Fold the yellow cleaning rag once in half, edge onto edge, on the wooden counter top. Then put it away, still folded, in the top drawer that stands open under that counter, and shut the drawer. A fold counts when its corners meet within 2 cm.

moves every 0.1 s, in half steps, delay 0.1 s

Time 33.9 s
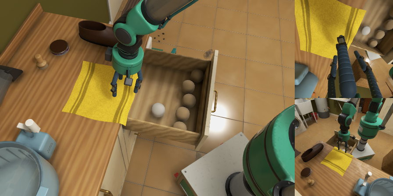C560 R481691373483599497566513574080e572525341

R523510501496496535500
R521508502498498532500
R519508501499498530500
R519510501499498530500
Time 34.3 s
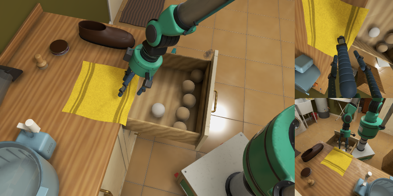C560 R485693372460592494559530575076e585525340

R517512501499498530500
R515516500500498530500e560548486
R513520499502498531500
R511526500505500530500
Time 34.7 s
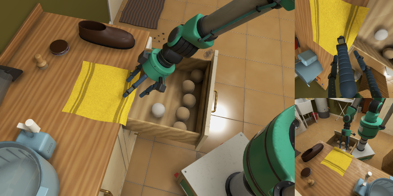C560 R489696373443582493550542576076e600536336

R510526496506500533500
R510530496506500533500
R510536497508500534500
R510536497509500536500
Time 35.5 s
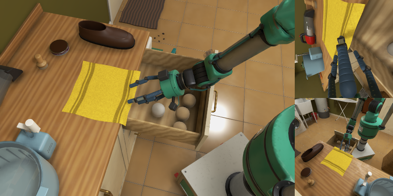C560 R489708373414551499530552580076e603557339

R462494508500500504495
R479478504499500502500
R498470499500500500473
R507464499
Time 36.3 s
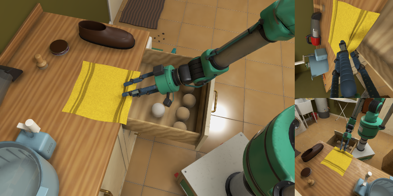C560 R484700374413549499529552580040e602554338

R481502503500498500481
R496512500
R505516498500500500478
R508514497
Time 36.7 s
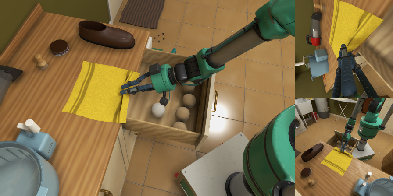C560 R481701375413549499528552581012e600554339

R505512498
hold
hold
hold
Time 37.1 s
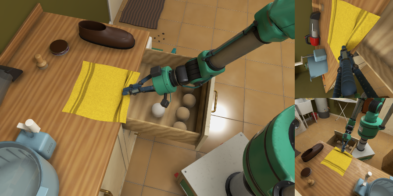C560 R482703374413549499528552581004e600556339

hold
hold
hold
hold
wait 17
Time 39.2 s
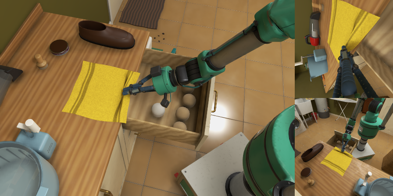C560 R482703374413549499528552581004e600556339

hold
hold
hold
hold
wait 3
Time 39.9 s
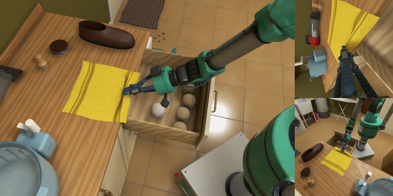C560 R482703374413549499528552581004e600556339

hold
hold
hold
hold
hold
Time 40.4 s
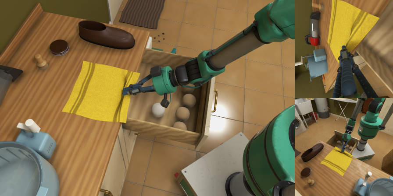C560 R482703374413549499528552581004e600556339

hold
hold
hold
hold
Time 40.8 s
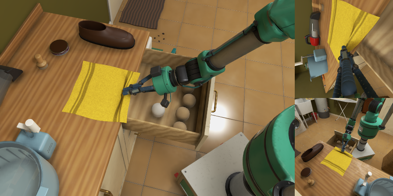C560 R482703374413549499528552581004e600556339

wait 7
R500498500498500495500
R501496498496500490500
R499494497495500481500
R498494495492498471500
R495490496490498466500
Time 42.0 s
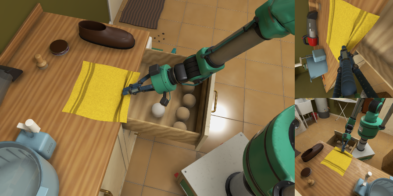C560 R482702374416555498532552579004e599552339

R497490497491498464500
R500488496492498462500
R500490496492500462500
R497490497491500464500
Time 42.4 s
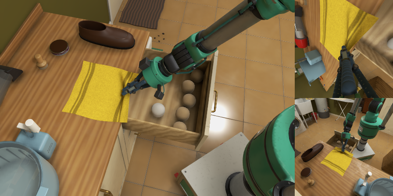C560 R482700373432573494543547577004e592539342

R497492497491500468500
R499492497492500471500
R500492496492500471500
R498492495492498471500e449472514
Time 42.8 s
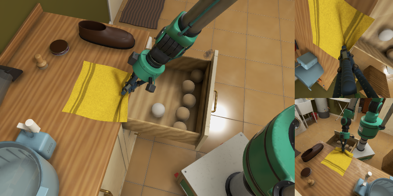C560 R481698372450586490554540574004e578526347

R497496497493498469500
R497492497493500469500
R492498499491500468500
R488500502490500466500
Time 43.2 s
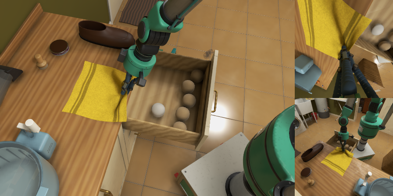C560 R481696372468594486561532573004e568521350

R485500505491500464500
R482502506492500462500
R481500503492500462500
R481500505491500464500
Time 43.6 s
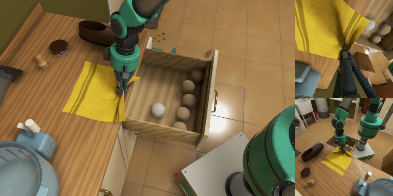C560 R478696372492598480567520571004e557526352

R481500505493500465500
R481500505493500465500
R479502504493500465500
R474502505492500466500
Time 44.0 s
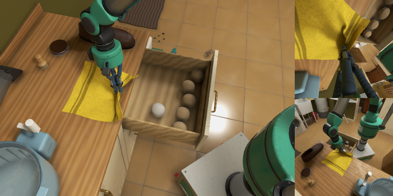C560 R474696373518595475571506570004e545537355

R469504507491500468500
R463506506491500470500
R457508510492498473500
R451506510493500475500
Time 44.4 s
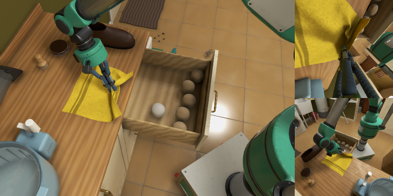C560 R468697375539587470571493570004e532554358

R442504511494500482500
R436506513
R436504513
R436504513
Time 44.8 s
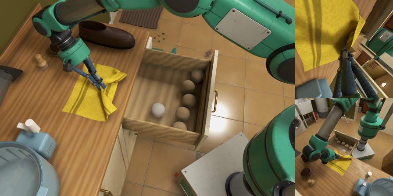C560 R456698378550580467569486571004e521573361

R436504515
R438506513500500500500
R441508512
R445512512
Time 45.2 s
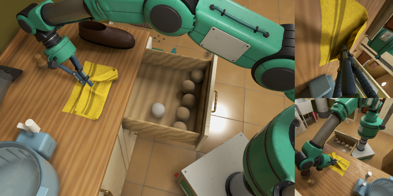C560 R443698381550580467569486571004e515589362

R455512510
R465512507
R477508503
R490506503
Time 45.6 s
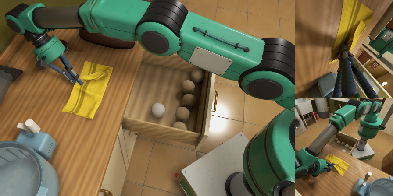C560 R433700383550580467569485571004e510607363

R497500501
hold
hold
hold
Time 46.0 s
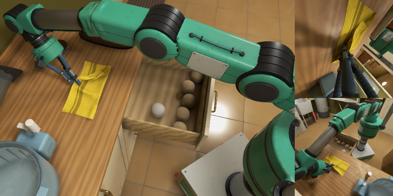C560 R432701383550580467569486571004e510611363

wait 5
R497498501500500500511
R493494501500500500522
R483484504500500504500
R476472505501500509500
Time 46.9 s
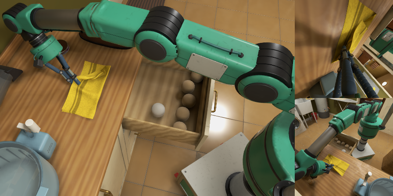C560 R430700384550580467569486571004e510612363

R467456506503498514500
R462452504503496519510
R468458493498488525500
R480470485493482527496
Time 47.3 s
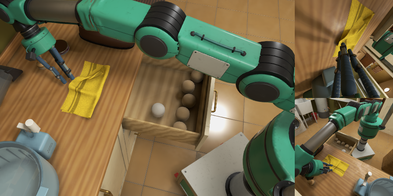C560 R423692384541586469569493572026e510608362

R492482482493482523500
R496492483493484517500
R498496484494484515500
R498494484494486515500
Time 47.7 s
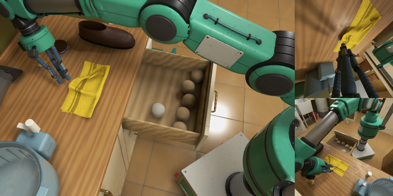C560 R421689381532589469558507581022e513591360

R500492485496486516500
R500494485496486516500
R500494485497486514500
R498496484497486514497
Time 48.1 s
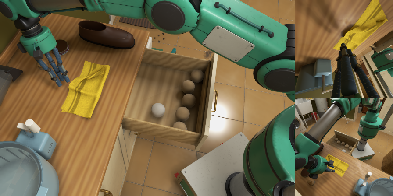C560 R421688377526591469548516586022e516582359

R497494486497484514500
R500494485497484514500
R499494487497486514500
R502496486497486514497
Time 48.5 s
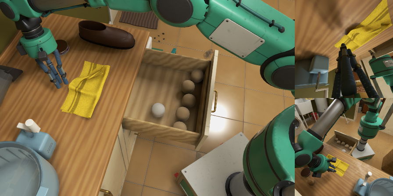C560 R421687374520593469537522590019e518575357

R500494485497486514500
R500494485497484514500
R500494485498484514500
R500494485498484514500
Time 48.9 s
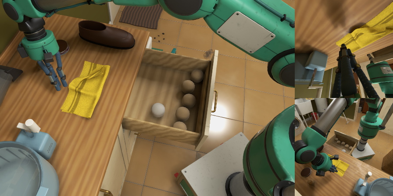C560 R421687371515594469524527593018e521568355

R500494485498486514500
R499496487498486514500
R500494485498484514500
R499492482498484514497
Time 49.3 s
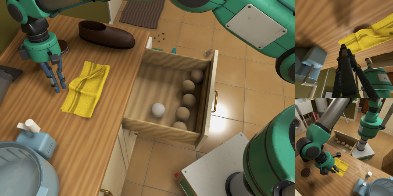C560 R421686368508595469511530595018e524562353

R498494480499480517500
R498494478499478519500
R499492480499480517500
R498494488499488513500
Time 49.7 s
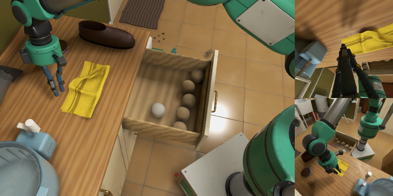C560 R420684364501595469493531595016e527556351

R500498494500494506500
R501498498
hold
hold
hold
